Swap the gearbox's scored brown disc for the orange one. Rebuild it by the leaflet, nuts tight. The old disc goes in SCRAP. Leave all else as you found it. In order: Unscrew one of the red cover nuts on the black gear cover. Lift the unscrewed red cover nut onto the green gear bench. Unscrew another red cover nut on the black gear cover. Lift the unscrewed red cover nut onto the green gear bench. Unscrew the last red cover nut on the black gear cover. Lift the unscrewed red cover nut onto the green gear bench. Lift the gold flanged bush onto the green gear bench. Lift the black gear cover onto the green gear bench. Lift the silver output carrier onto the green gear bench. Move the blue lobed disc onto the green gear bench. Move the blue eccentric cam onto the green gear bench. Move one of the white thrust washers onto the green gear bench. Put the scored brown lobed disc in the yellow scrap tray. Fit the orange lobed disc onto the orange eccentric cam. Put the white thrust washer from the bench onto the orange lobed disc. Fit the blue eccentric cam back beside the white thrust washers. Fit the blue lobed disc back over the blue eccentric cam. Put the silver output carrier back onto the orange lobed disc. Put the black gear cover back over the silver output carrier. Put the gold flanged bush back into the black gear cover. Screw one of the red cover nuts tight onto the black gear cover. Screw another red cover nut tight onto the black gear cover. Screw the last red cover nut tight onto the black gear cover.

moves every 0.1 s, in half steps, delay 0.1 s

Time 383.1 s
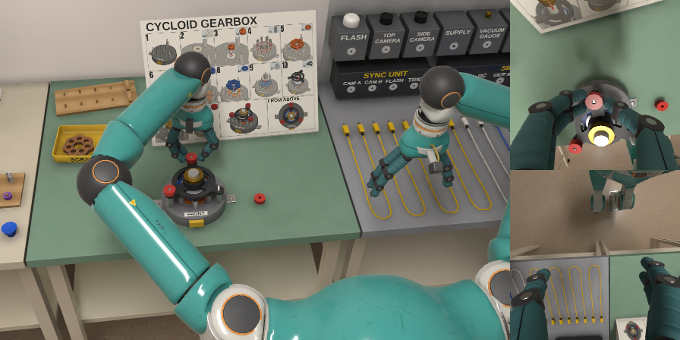C546 R584719453500600500401500487126t500425646i512574647m488574647e649697463 L476748497497600499600503501025t500522646i512480647m488480647e444701431

L500500500500384500500
L498500501500382500500
L499500503500382500500e506488500
L498500501500384500500
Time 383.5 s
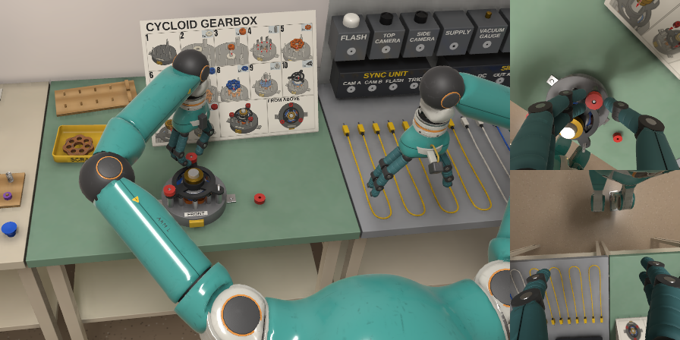C546 R584719453500600500401500487126t500425646i512574647m488574647e649697463 L476748497498600497562504579025t500522646i512479647m488479647e445699431

L498500501500384500500
L496500500500382500500
L496500500500382500500e499490492
L497500499500384500500
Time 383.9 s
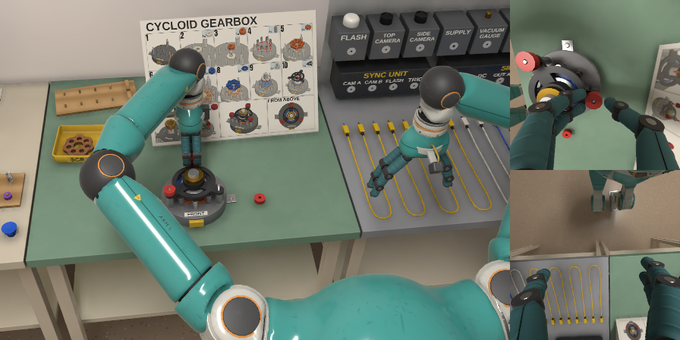C546 R584719453500600500401500487126t500425646i512574647m488574647e649697463 L475748497501600496478504597025t500522646i512479647m488479647e445698431

L499500498500384500500
L499500498500382500500e498488488
L499500498500382500500
L499500498501384502500
